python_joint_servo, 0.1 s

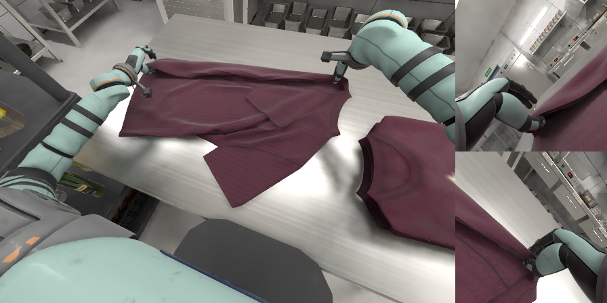R joints 82 30 -57 64 70 -84 75, 687 -81 24, -7 0 -100, 100 0 -7, 0, tips 13 37 102, 17 49 105, 5 48 105. L joints 7 57 6 101 19 -28 54, 575 500 46, 66 12 -75, -73 -13 -67, 27, tips 13 -19 105, 17 -58 105, 3 -59 106. Torso joints 179. Base. Head 22 52. Camera 167 30 455, 39 23 -89, 37 -93 -8
right.servo_j([1.426, 0.522, -0.991, 1.115, 1.229, -1.466, 1.301])
right.gripper.move(0.000)
right.move_thumb(0.013, 0.037, 0.102)
right.move_index(0.017, 0.049, 0.105)
right.move_middle(0.005, 0.048, 0.105)
left.servo_j([0.121, 0.992, 0.112, 1.762, 0.324, -0.495, 0.936])
left.gripper.move(0.027)
left.move_thumb(0.013, -0.019, 0.105)
left.move_index(0.017, -0.058, 0.105)
left.move_middle(0.003, -0.059, 0.106)
torso.move(0.179)
base.move(0.000, 0.000, 0.000)
head.move(0.384, 0.909)

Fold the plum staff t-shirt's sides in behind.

right.servo_j([1.426, 0.521, -0.991, 1.113, 1.230, -1.466, 1.300])
right.move_thumb(0.017, 0.063, 0.086)
right.move_index(0.017, 0.027, 0.094)
right.move_middle(0.004, 0.037, 0.099)
left.servo_j([0.104, 0.990, 0.123, 1.778, 0.324, -0.497, 0.938])
left.gripper.move(0.024)
left.move_thumb(0.013, -0.021, 0.104)
left.move_index(0.018, -0.055, 0.105)
left.move_middle(0.003, -0.056, 0.106)
